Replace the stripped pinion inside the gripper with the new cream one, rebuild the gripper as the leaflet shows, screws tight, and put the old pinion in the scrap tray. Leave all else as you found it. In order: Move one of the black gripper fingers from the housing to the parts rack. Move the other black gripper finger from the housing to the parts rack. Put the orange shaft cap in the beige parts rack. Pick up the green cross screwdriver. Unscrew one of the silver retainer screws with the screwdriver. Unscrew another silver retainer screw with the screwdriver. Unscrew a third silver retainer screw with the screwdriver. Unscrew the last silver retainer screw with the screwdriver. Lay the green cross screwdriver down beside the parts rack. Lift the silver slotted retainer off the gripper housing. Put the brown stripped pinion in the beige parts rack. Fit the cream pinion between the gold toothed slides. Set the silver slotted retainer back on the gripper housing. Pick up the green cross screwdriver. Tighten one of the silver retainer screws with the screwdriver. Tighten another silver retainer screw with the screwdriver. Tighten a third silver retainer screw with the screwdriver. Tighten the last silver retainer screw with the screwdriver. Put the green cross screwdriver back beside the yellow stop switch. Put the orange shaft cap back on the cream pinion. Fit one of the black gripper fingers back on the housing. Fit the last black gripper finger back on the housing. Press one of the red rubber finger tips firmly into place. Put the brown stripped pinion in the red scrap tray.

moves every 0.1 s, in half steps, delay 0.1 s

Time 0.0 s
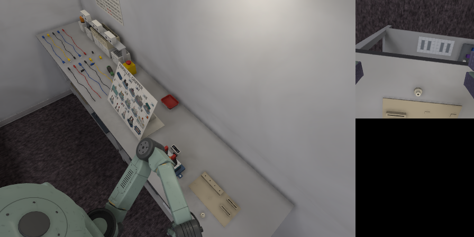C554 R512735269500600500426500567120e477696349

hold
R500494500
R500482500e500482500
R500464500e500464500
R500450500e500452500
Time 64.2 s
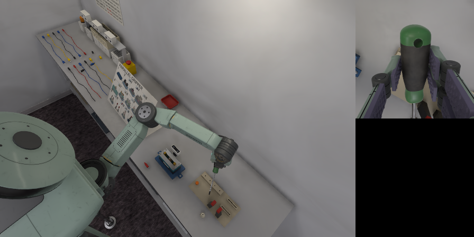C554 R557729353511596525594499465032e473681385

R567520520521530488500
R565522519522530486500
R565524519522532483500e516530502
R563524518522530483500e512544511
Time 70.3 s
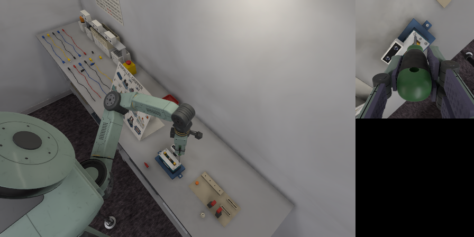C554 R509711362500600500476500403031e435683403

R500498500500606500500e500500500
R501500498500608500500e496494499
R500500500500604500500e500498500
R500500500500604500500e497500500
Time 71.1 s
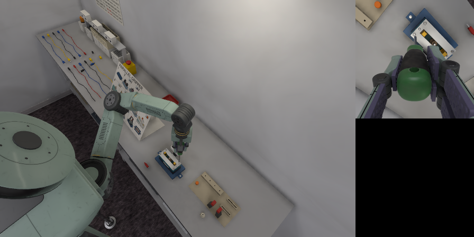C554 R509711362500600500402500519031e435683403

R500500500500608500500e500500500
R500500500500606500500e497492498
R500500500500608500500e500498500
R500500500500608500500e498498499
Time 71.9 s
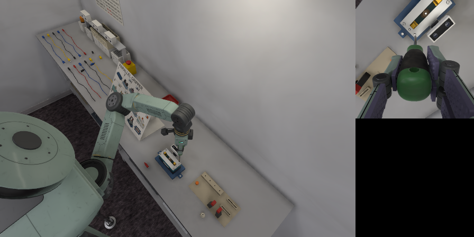C554 R509711362500600500516500599031e437685404

R498498499501526498500
R500500500
R502500501500500500500
hold
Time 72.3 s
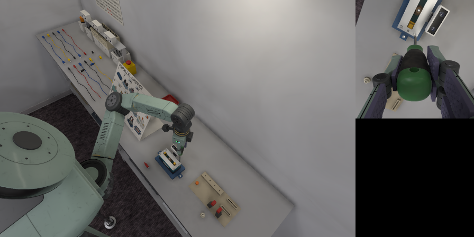C554 R509711362501600500535500594031e437685404

R500502500
R500512500
R501520498
R501522498500500503500
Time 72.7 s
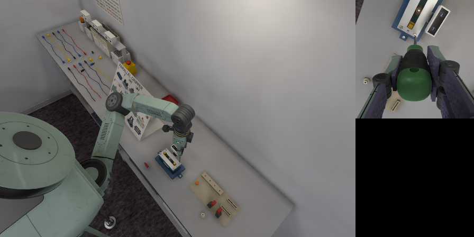C554 R509713362501600500535500594031e437685404

R501518498
R501514498
R500512500
hold
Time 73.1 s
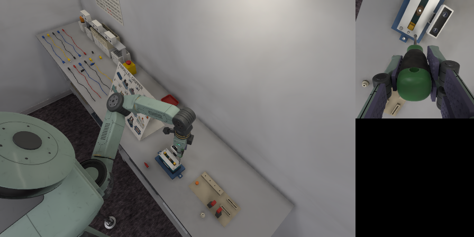C554 R510716362500600500535500594031e437687404

R500508500500500500500
hold
hold
R500508503500484500500
R501508506500464500500
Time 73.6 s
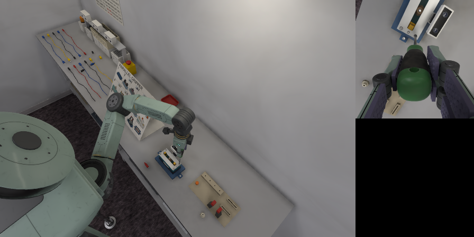C554 R510716362500600500534500594031e437687405

R501508506500434500500
R500508503502406501500e474452484
R500508503502388501500e469440478
R499508502503386502500e479460485
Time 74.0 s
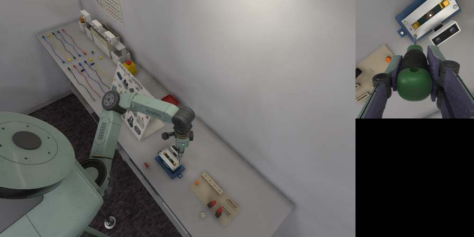C554 R510716362500600499482501598031e434682403

R499508502503388502500e490478490
R499508502503386502500e500494497
R499506502502388501500e503504502
R499506502500386503500e501498498
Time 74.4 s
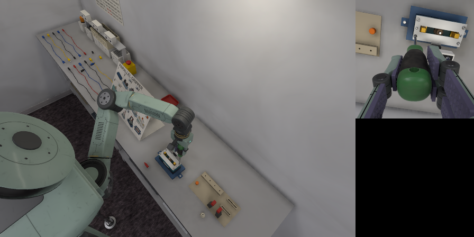C554 R510716362501600500417501555031e430676401

R500506503500388503500e501498498
R500506500500388503500e500494497
R500506500500386503500e501496498
R500508500500388503500e503504502
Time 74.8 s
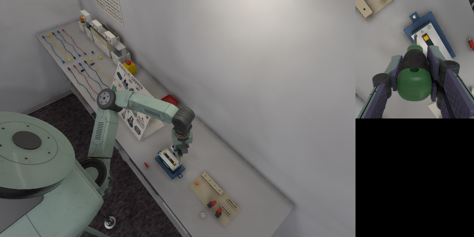C554 R510716362500600500402500478031e430676401

R499508502499388502500e500502500
R499508502500386500500e498500499
R500508500500386500500e502508504
R500508500500388500500e502502501
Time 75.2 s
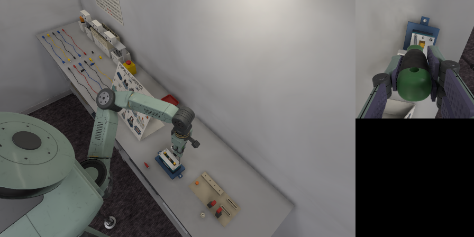C554 R510716362500600500448500414031e430675400

R500508500500388500500e500500500
R500508500500386500500e502508504
R500508500500386500500e500502500
R502508501500388500500e497500500
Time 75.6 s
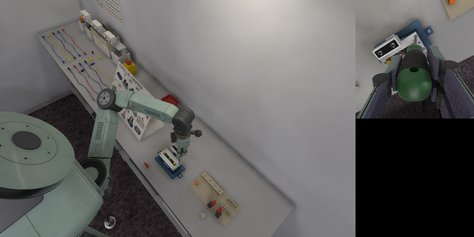C554 R509716362500600500525500403031e431676401

R500508500500386500500e500508503
R502508501500386500500e499502502
R502508501500386500500e497500500
R502508501501386498500e502506504
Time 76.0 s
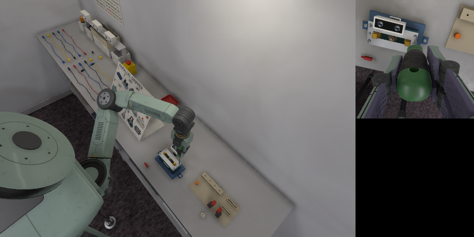C554 R509716362499600499587500451031e431676400

R500508500503386500500e499502502
R502508501503388500500e496498499
R502508501503386500500e488480489
R502506501503396500500e492488494
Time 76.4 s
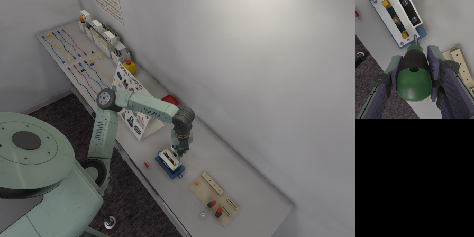C554 R509716362499600499596501529031e430675400

R502500501503432500500e500498500
R504492501501480498500
R503490502501538498500
R502492501501584498500
